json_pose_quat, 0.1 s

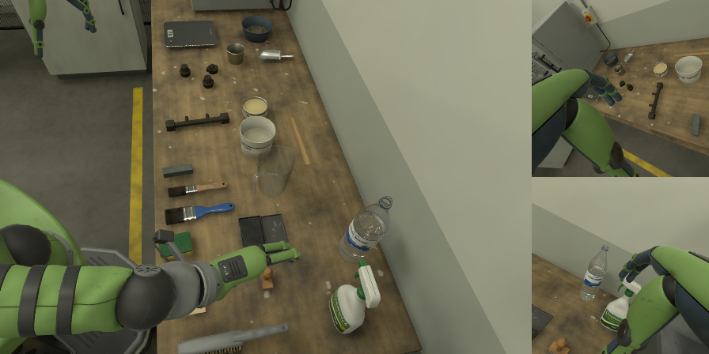R 295 -686 369, 37 -7 -93, 74 -59 34, 118, tips 15 -28 141, 23 110 144, 6 110 144. L 438 -48 500, 0 0 -100, -100 0 0, 118, tips 15 27 141, 23 -110 144, 6 -110 144. Camera 88 -789 1002, 51 26 -82, 56 -83 8
{"right": {"position": [0.295, -0.686, 0.369], "rotation": [0.116, 0.878, 0.439, 0.152], "gripper": 0.118, "thumb": [0.015, -0.028, 0.141], "index": [0.023, 0.110, 0.144], "middle": [0.006, 0.110, 0.144]}, "left": {"position": [0.438, -0.048, 0.500], "rotation": [0.001, -0.707, 0.707, 0.001], "gripper": 0.118, "thumb": [0.015, 0.027, 0.141], "index": [0.023, -0.110, 0.144], "middle": [0.006, -0.110, 0.144]}}

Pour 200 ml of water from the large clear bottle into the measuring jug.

{"right": {"position": [0.330, -0.695, 0.349], "rotation": [0.160, 0.913, 0.314, 0.204]}, "left": {"position": [0.438, -0.047, 0.500], "rotation": [0.000, -0.707, 0.707, 0.000]}}
